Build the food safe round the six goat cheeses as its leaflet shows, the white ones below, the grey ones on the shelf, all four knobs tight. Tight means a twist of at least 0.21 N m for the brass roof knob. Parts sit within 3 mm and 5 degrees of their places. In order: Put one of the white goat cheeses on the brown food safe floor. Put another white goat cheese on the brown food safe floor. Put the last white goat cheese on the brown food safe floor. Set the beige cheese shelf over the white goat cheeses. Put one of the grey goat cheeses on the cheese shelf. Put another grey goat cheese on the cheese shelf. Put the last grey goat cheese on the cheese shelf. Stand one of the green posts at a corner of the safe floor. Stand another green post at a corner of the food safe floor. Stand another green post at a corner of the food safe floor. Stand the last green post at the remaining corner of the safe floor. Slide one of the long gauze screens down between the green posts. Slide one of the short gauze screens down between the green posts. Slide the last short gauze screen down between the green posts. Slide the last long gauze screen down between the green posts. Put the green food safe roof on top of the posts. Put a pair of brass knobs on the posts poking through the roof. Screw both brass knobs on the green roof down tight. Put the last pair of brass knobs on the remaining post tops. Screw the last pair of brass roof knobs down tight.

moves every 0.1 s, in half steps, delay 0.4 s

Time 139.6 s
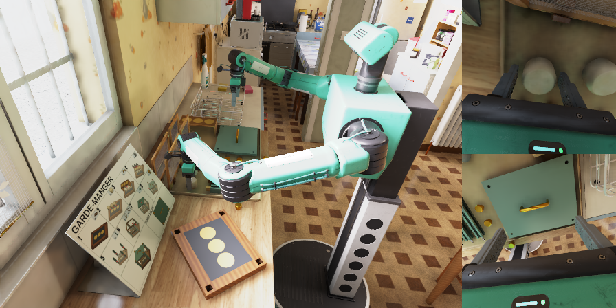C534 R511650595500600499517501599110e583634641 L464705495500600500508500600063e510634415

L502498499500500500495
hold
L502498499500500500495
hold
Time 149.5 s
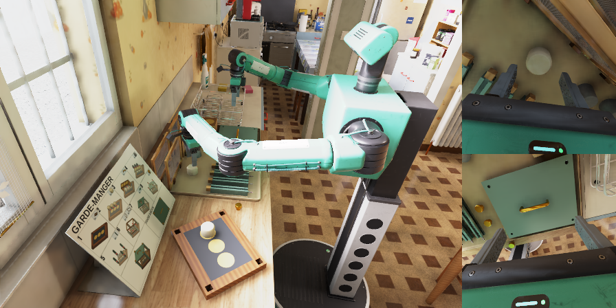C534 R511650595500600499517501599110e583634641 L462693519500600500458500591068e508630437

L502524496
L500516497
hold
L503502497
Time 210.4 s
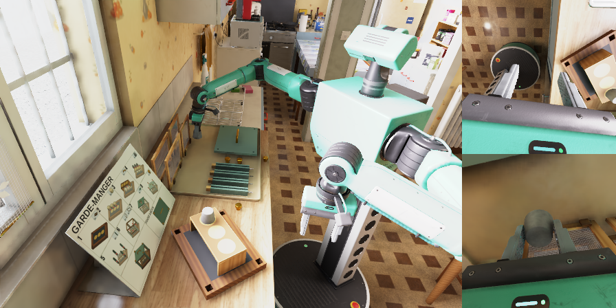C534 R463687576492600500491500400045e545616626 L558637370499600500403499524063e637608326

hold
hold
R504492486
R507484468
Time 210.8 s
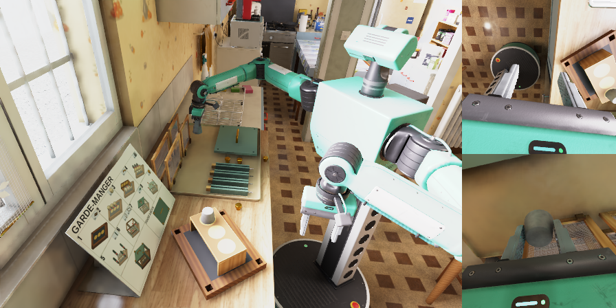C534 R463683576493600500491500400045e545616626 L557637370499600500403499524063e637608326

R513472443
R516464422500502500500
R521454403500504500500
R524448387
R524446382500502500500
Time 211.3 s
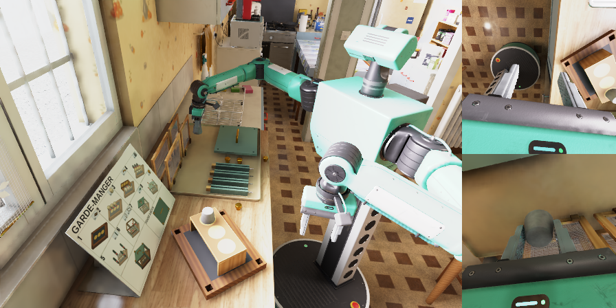C534 R464681572493600500491500400045e544616626 L557637370499600500403499524063e637608326

R524448382500504500500
R525452379e426506439
R525458379500502500500
R528468376500504500500
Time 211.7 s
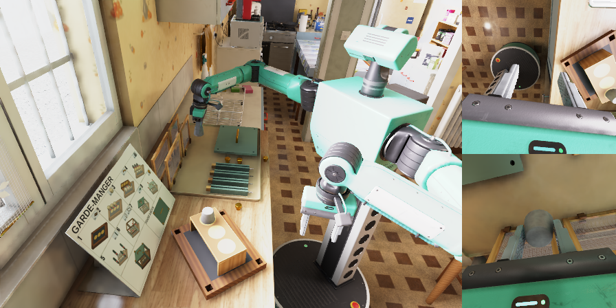C534 R468670548492600501489500401045e533619619 L557638370499600500403499524063e637608326

R528480373
R527490372498502501500
R527496372497504500500
R527498372
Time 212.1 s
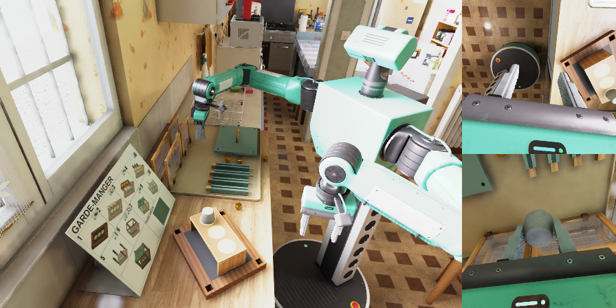C534 R473662522492600502486501401045e518620605 L557637370499600500403499524063e637608326

R527498372500502500500e444506385
R527498372500502500500e452502382
R528498371498504501500e459500378
R528500373e468500376
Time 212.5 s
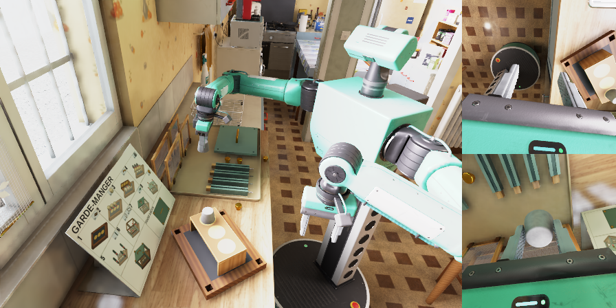C534 R479660494493600501484500401045e504623583 L557638369499600500403499524063e637608326

R528498373498504501500
R527498375
R525496373498502501500
R527498375498502501500
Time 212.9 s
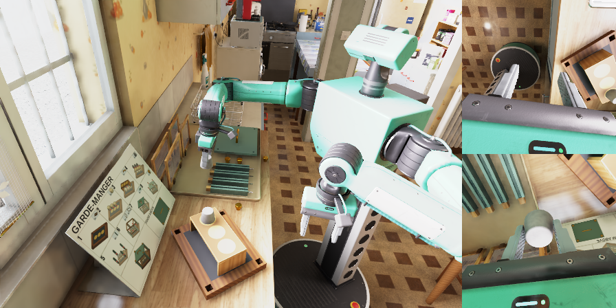C534 R483661470493600502481500402045e496623564 L558638369499600500403499525063e637608326

R527500375498504501500
R525504379498504501500
R522510389
R519518409498502501500
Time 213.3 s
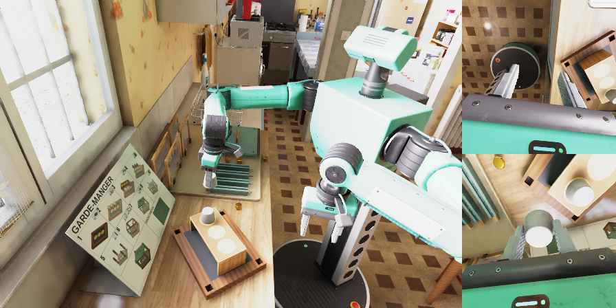C534 R489660440492600502479500402045e493622531 L558638369499600500403499524063e637608326

R514524435
R508526465498502501500
R503524487
R499514498
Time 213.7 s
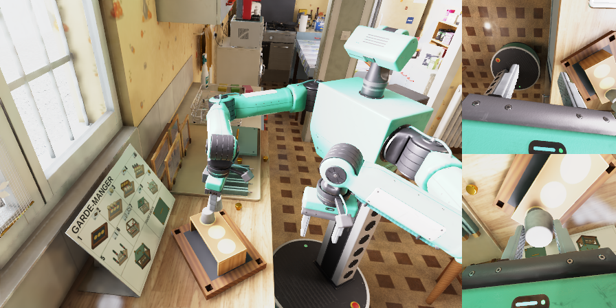C534 R494662417492600502477501403045e496622512 L558638369499600500403499524063e637608326

R501504502
hold
R503498503
hold
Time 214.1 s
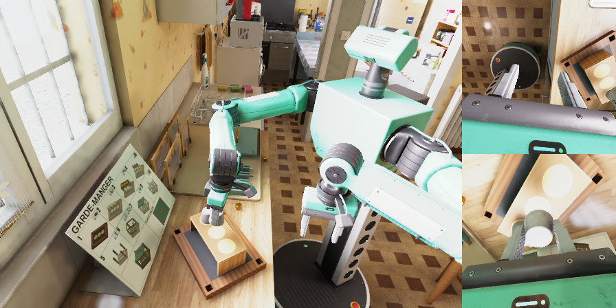C534 R495668410492600502476500403045e500624502 L558638369499600500403499524063e637608326

hold
R499498506
R499498508
R501498507
hold
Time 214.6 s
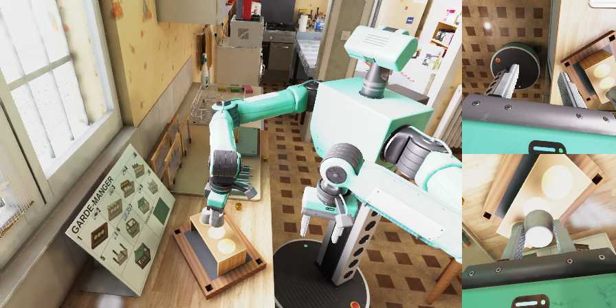C534 R495668410492600502476500403045e500624502 L558638369499600500403499524063e637608326

hold
R503506503
R503514503
R504528505500500497500
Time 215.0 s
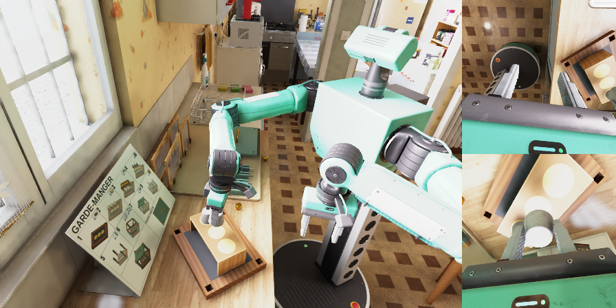C534 R495668410492600502476500403045e499624503 L558638369499600500403499524063e637608326

R503536503
R503538503499500498500
R504534502
R503526503
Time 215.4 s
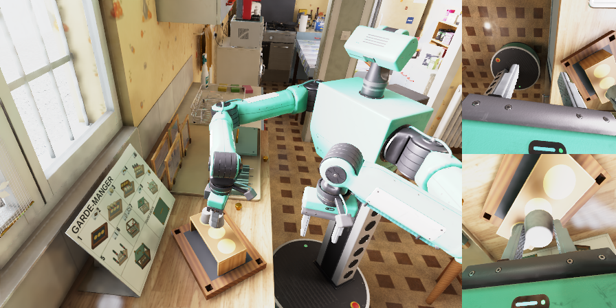C534 R495672410492600502476500403045e500626503 L558638369499600500403499524063e637608326

R503518503
R501510504
R501506504
hold
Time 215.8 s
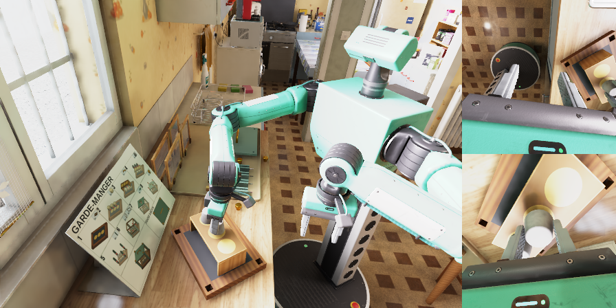C534 R496679410493600502476500403045e500630503 L558638369499600500403499524063e637608326

R503502503500500500515
hold
hold
hold
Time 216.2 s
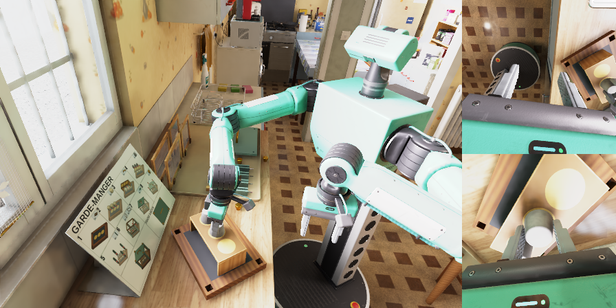C534 R496681410493600502476500403045e500631503 L558638369499600500403499524063e637608326

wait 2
R500498503
R500496503
R500490503
R503480503
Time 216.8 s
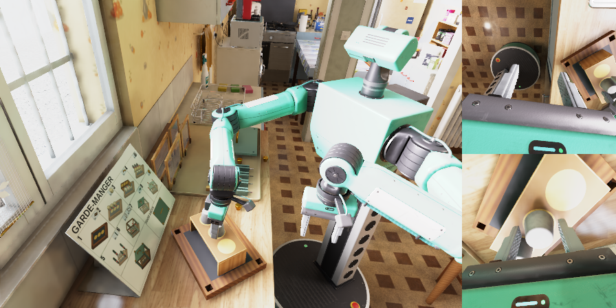C534 R496681410493600502476500403060e500631503 L558638369499600500403499524063e637608326

R501464507
R499450514500496500500
R492442535503488500500
R484444560504480502500
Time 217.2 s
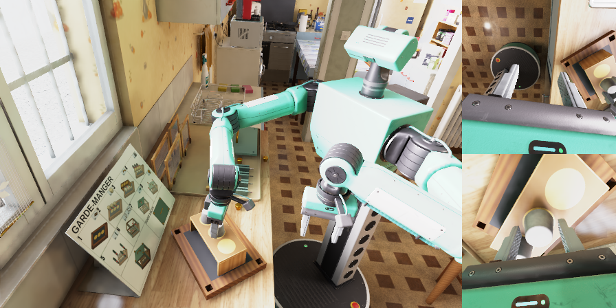C534 R496680410493600502476500403060e500631503 L558638369499600500403499524063e637608326

R474456588505470503500
R466470610508464504500
R462478624511458504500
R462482630511456504500
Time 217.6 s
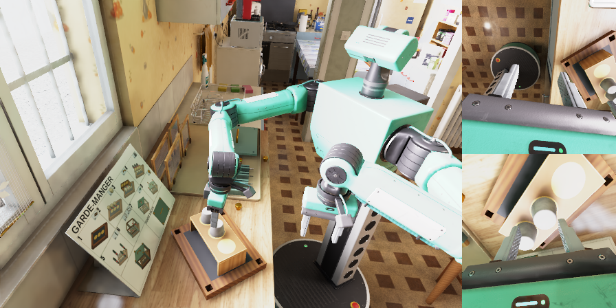C534 R495670415493600503482501402060e498626506 L558638369499600500403499524063e637608326

R461484633511454504500
R461484633513454503500
R460484631515456503500
R460486631515456503500
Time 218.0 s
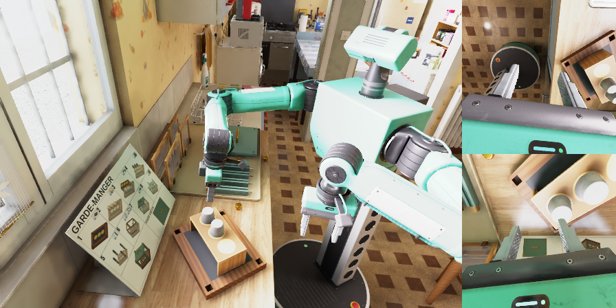C534 R487664438488599506509507401060e494622525 L558638369499600500403499524063e637608326

R460488631514456501500
R460490634514456501500
R461494633516456500500
R460496631516456500500
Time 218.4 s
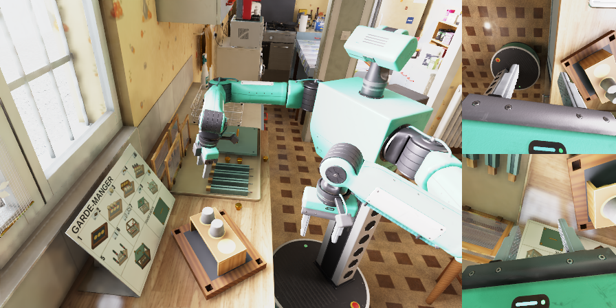C534 R479661465483598510540516410060e493618550 L558638369499600500403499524063e637608326

R460498631516456500500
R462498630518458500500e548492593
R462498630518458500500e554490588
R460496631518456500500e556492581
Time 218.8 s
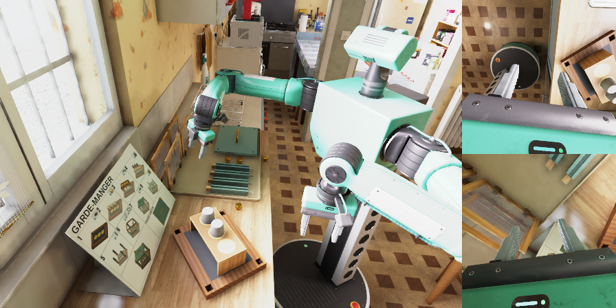C534 R470660493478597514567525430060e499616574 L558638369499600500403499524063e637608326

R462498630519456498500e557494572
R462496630519458498500
R463496629520458499500
R463496629522458498500
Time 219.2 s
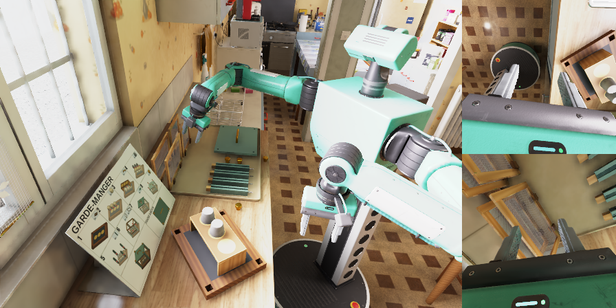C534 R461660520473595517585532457060e510615595 L558638369499600500403499524063e637608326

R462496630522458498500
R460496628520458496500
R462496630523458497500
R462498630523458497500
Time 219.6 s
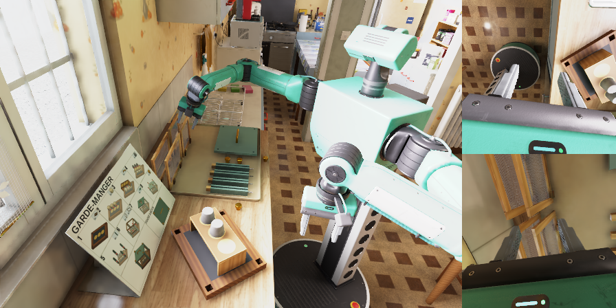C534 R452659551468592522594534495060e526614613 L558637370499600500403499524063e637608326

R463498629525460495500
R463498629525460495500
R465508622525460495500
R467522615523460494500
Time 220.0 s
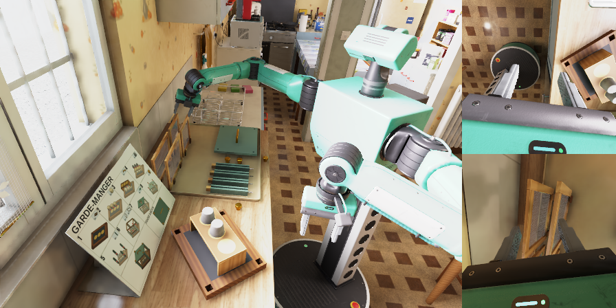C534 R443659578463589525591530529060e537615622 L557637370499600500403499524063e637608326

R469544603525460492500
R471562594526462494500
R477572579525466495500
R483568561520472496500
